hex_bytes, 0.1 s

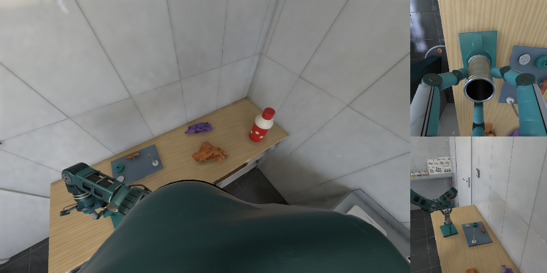R -469 726 92, 0 100 0, -4 0 100, 46, tips 0 -30 153, 29 17 152, -26 15 153. Base. Camera 923, 0 84 55, 100 0 0

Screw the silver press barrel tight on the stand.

8047FE8007FF800870CFC8008707C777C7B17AD8837B47AD800800800
